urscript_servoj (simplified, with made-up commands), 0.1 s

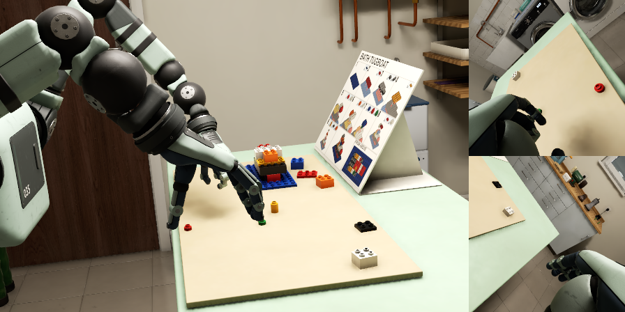R joints 158 69 53 103 77 -15 -68, 463 -372 213, 0 0 -100, 98 21 0, 81, tips 13 -10 103, 18 89 104, 3 89 105, -11 90 102. L joints 152 14 -9 120 -29 -16 -62, 448 171 71, -1 -1 -100, -52 85 0, 23, tips 14 -15 91, 13 -63 91, 6 -37 62, -8 -34 55. Torso joints 603. Base. Camera 496 -1109 490, 0 96 -27, 100 -2 -8
right: servoj([2.7508, 1.2034, 0.9265, 1.7944, 1.3357, -0.2620, -1.1826])
right: rq_move(0)
right: set_thumb([0.013, -0.010, 0.103])
right: set_index([0.018, 0.089, 0.104])
right: set_middle([0.003, 0.089, 0.105])
right: set_ring([-0.011, 0.090, 0.102])
left: servoj([2.6509, 0.2382, -0.1515, 2.1009, -0.5096, -0.2795, -1.0792])
left: rq_move(182)
left: set_thumb([0.014, -0.015, 0.091])
left: set_index([0.013, -0.063, 0.091])
left: set_middle([0.006, -0.037, 0.062])
left: set_ring([-0.008, -0.034, 0.055])
set_torso([0.603])
set_base([0.000, 0.000, 0.0000])

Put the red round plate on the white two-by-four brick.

left: servoj([2.6575, 0.1666, -0.0757, 2.2156, -0.5084, -0.1822, -1.1021])
left: set_thumb([0.014, -0.014, 0.091])
left: set_index([0.013, -0.064, 0.091])
